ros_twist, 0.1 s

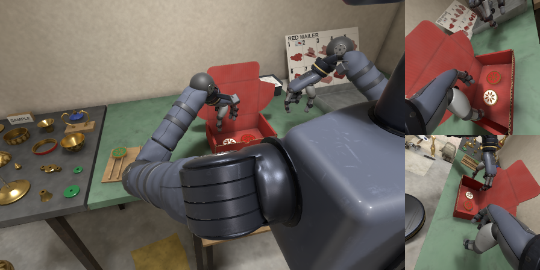R 492 -179 994, -9 -6 -99, 35 93 -9, 28, tips 15 17 124, 15 76 126, 6 44 74, -10 40 67, -21 39 60. L 541 69 953, 3 -3 -100, -64 77 -4, 69, tips 15 -4 124, 24 -88 125, 6 -89 126, -10 -40 65, -21 -39 60. Base. Camera -122 282 1444, 77 -14 -62, -21 -98 -4

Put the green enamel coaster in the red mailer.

right_twist: {linear: {x: 0.000, y: 0.000, z: 0.000}, angular: {x: 0.00, y: 0.00, z: 0.00}}
right_gripper: {position: 0.028}
right_thumb: {thumb_x: 0.000, thumb_y: 0.000, thumb_z: 0.000}
right_index: {index_x: 0.000, index_y: 0.000, index_z: 0.000}
right_middle: {middle_x: 0.000, middle_y: 0.000, middle_z: 0.000}
right_ring: {ring_x: 0.000, ring_y: 0.000, ring_z: 0.000}
right_little: {little_x: 0.000, little_y: 0.000, little_z: 0.000}
left_twist: {linear: {x: 0.012, y: 0.212, z: 0.045}, angular: {x: 0.00, y: 0.00, z: 0.00}}
left_gripper: {position: 0.069}
left_thumb: {thumb_x: 0.000, thumb_y: 0.000, thumb_z: 0.000}
left_index: {index_x: 0.000, index_y: 0.000, index_z: 0.000}
left_middle: {middle_x: 0.000, middle_y: 0.000, middle_z: 0.000}
left_ring: {ring_x: 0.000, ring_y: 0.000, ring_z: 0.000}
left_little: {little_x: 0.000, little_y: 0.000, little_z: 0.000}
cmd_vel: {linear: {x: 0.000, y: 0.000}, angular: {z: 0.00}}
